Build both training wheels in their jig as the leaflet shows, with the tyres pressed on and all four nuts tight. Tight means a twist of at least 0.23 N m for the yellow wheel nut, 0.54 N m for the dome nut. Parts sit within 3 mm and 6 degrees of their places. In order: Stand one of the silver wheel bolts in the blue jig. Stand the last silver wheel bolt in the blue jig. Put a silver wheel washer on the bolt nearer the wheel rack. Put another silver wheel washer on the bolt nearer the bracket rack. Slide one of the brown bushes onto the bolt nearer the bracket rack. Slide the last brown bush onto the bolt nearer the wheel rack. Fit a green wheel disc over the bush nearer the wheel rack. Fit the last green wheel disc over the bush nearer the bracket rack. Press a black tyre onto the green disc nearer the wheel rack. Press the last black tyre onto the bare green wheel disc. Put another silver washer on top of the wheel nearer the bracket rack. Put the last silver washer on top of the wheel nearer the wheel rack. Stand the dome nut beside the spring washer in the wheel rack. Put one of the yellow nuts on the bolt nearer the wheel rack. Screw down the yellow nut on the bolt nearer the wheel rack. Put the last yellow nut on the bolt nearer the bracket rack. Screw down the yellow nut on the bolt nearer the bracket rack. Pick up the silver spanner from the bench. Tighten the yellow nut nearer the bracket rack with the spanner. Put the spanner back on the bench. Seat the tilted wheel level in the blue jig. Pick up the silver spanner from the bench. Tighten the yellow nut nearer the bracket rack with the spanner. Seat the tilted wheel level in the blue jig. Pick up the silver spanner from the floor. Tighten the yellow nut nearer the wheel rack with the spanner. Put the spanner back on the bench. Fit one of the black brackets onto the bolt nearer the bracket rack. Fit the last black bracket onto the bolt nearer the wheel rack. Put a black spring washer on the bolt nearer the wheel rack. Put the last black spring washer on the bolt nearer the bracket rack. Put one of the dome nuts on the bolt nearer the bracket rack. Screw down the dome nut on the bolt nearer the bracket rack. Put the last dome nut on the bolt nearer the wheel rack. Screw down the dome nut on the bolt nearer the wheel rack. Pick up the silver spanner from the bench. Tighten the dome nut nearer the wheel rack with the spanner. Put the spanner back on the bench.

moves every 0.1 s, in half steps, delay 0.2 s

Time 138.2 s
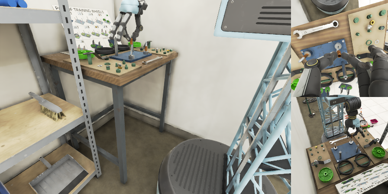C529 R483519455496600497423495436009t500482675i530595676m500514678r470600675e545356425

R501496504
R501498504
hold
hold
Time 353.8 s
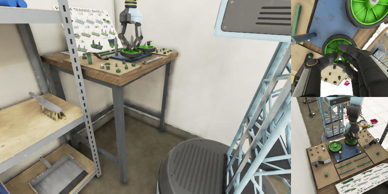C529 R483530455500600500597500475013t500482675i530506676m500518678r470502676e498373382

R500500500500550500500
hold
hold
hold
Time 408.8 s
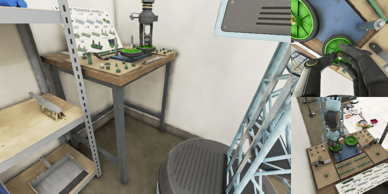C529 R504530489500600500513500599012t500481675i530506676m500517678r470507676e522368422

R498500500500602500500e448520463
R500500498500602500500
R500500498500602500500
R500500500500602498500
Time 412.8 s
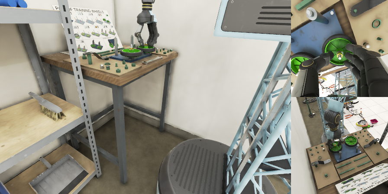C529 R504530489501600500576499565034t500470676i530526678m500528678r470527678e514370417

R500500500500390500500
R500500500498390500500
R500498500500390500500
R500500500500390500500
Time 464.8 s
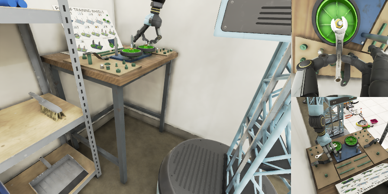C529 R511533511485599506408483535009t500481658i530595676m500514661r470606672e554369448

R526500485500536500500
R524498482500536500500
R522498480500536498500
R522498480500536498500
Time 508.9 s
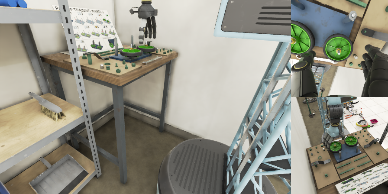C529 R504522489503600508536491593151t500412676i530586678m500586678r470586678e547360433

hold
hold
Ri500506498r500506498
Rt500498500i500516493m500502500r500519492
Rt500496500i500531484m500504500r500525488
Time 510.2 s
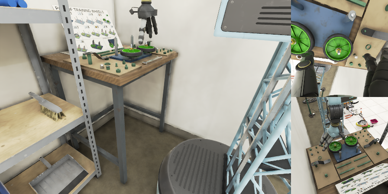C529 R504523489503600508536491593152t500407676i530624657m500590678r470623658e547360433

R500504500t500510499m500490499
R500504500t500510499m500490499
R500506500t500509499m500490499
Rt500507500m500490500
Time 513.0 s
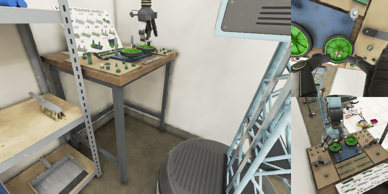C529 R504526489503600508536491593038t500466658i530624657m500527660r470623658e545362435

R500504500m500499500
R502512500t500504499i500499501m500495498r500499500
R502518500t500501500i500500499m500499500r500501499
R504520503t500504500m500499500r500502498
R502520502t500502499i500500499m500497499r500503497
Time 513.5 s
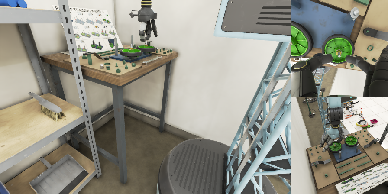C529 R504528489503600508536491593033t500469657i530624658m500525659r470621660e544363436

R502518500t500501500i500503497m500500501r500504496
R500516500m500499500
R500516500t500501501i500503497m500502501r500503497e500510512
R498514500
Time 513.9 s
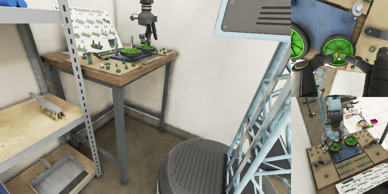C529 R505532490503600508536491593029t500471657i530619662m500524659r470620661e543365438

hold
Ri500503497r500503497
R500498500i500503497r500503497
Rr500503497
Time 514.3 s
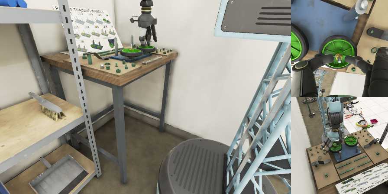C529 R504534490503600508536491593030t500472658i530617663m500525660r470619662e543366439

Ri500505496r500503497
hold
hold
Ri500505496
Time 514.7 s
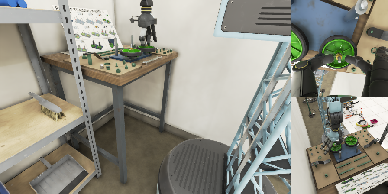C529 R505534490503600508536491593030t500472658i530618663m500525660r470616664e543366439

R502498500t500502500i500505496m500499500r500509492
Rt500505500m500495500
hold
Rt500504500m500495500
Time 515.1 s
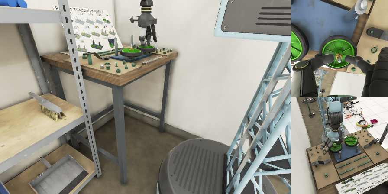C529 R505533490503600508536491593027t500474658i530623658m500524660r470619662e543366439

Rt500503500m500495500
Rt500503500m500495500
Rt500503499m500495500
Rt500504499m500495500
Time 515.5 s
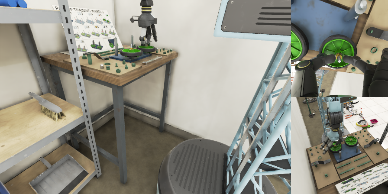C529 R505533490503600508536491593017t500478658i530625657m500518660r470620661e543366439

Rt500504499m500495500
Rt500504500m500495500
Rt500499500m500499500
Rt500502498i500497503m500495497r500502498
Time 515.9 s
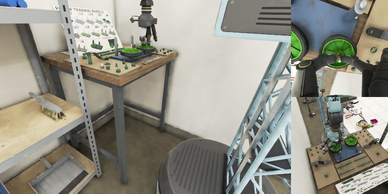C529 R505533490503600508536491593010t500480658i530625657m500514660r470620661e543366439

Ri500494505r500499500
Rt500504498i500493506m500494497r500499501
Rr500499501
Ri500493505m500493497r500499500
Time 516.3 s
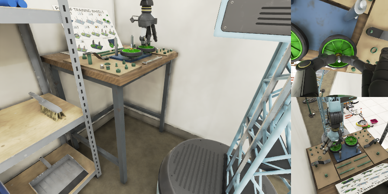C529 R505533490503600508536491593010t500480658i530620661m500513660r470616664e543366439

Rt500505498i500493505r500498502
Ri500492506m500492496r500496503
Rt500506498i500492505m500491496r500492505
Rt500506497i500492505m500490495r500493505
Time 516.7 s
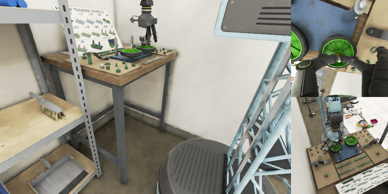C529 R505533490503600508536491593010t500480658i530612667m500513660r470615665e543366439

Ri500494504r500494504
Ri500493504r500493504
hold
hold
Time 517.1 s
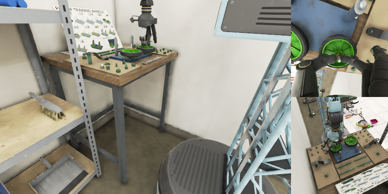C529 R505533490503600508536491593010t500481658i530604672m500513660r470607671e543366439

R500502500500520500500i500496502r500495502
R500502500500538500500r500495502
R498502500500548500500i500497501r500495502
R500502500500550500500i500498501r500495502
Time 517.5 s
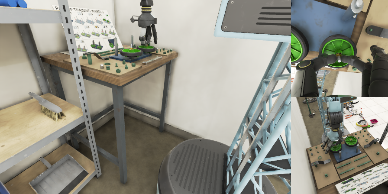C529 R505533490504600508547491588010t500481658i530599675m500513660r470599674e541366438

R500502500500550500500
R500502500500546500500i500497501m500489494
R500502500500530500500
R500502500500514500500
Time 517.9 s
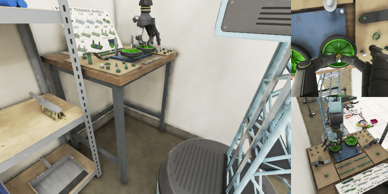C529 R505533490506600506573492567011t500480658i530597676m500515661r470595676e537367435

hold
hold
R500502500500520500500
R500502500500540500500
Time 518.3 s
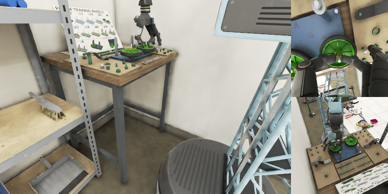C529 R505533490507600505577492563011t500480658i530594677m500515661r470595676e536367435

R500502500500550498500
R500504500500550498500e481506494
R500504500500550500500
R500502500500546500500
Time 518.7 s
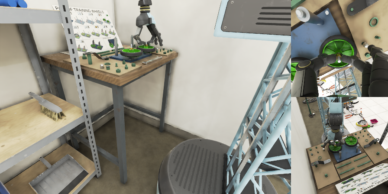C529 R505533489508600503593491537011t500480658i530594676m500515661r470595676e532368433

R498502500500530500500
hold
hold
hold
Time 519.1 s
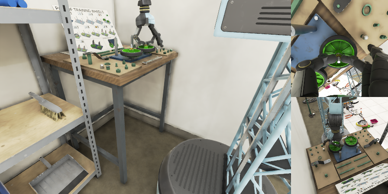C529 R505533489509600501598491516010t500480658i530594676m500513660r470595676e530368433

Rt500508496i500502499m500488493r500501500
Rt500512494m500482490
Rm500481489
R500502500500502500500
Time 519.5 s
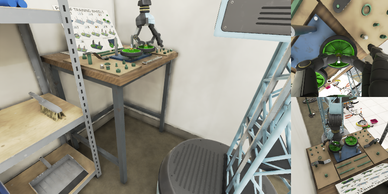C529 R505533489509600501598491516010t500480658i530595676m500514660r470596676e530368433

R500502500500514500500i500499500r500499500
R500502500500528500500t500512493
R500502500500536500500
R500502500500534500500
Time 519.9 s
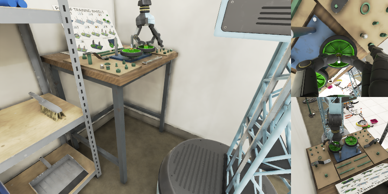C529 R505533489509600500599491506009t500481658i530595676m500514660r470595676e530369432

R500502500500524500500
hold
hold
R498502500500518498500
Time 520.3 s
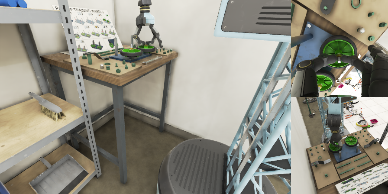C529 R505533489508600499599492490010t500481658i530594676m500514661r470595676e528369431

R500502500500536498500
R498504500500548500500
R500504498500548500500
R498504498500548500500m500479487
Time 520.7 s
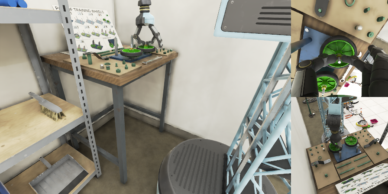C529 R505533490508600497595491471011t500481658i530594676m500515661r470595676e526370430

R496504497500544500500
R496504497500530500500
Rt500511495m500484491
Rm500489495
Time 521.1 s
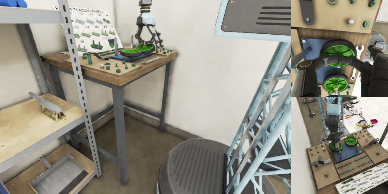C529 R504534489507600495583491445000t500486655i530594676m500504655r470595676e523371429

Rt500497503i500530481m500504505r500530481
Rt500501502m500502504
Rt500504502
hold
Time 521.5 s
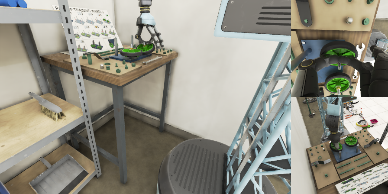C529 R504534489507600495583491444000t500485657i530615664m500506659r470616664e523371429

R500498500t500505500
R502496500t500503498i500498502m500493497r500498501e508496502
R502494502t500506495i500494505m500488493r500494505
R502492502t500507495i500492506m500486492r500493506
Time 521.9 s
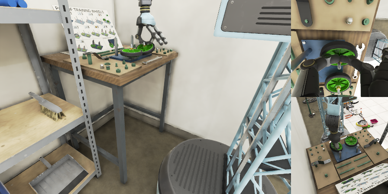C529 R504533489507600495583491444000t500489659i530624657m500508661r470624658e523371429

R502492502t500506496i500492506m500491494r500492506
R502492502t500505497i500492506m500492495r500492506
R504494503t500504498i500492505m500493496r500492506
R503494505i500492505r500492505
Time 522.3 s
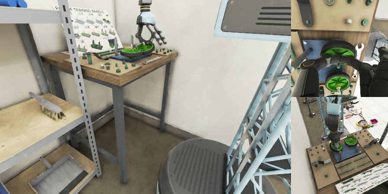C529 R505532490507600495583491444000t500490657i530615664m500505659r470615665e524370429

R502490502i500492505r500492505
R500484502i500493504r500492505
R500480500i500493504m500494497r500492505
R500480500i500493504r500492504
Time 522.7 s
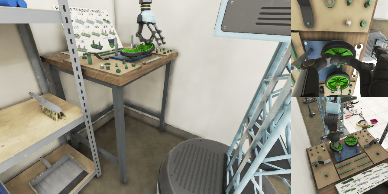C529 R505530490507600495583491444000t500490657i530605670m500505659r470606671e525369428

R500482500i500494503r500495503
R500482500i500494503r500497501
R500484500i500495503r500497501
Rr500498501
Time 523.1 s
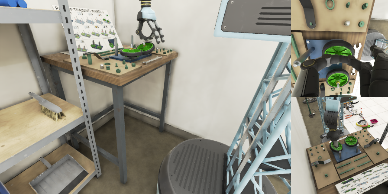C529 R505526491507600495583491444000t500489657i530598674m500505659r470599675e526367426

Ri500498501r500497501
hold
hold
hold
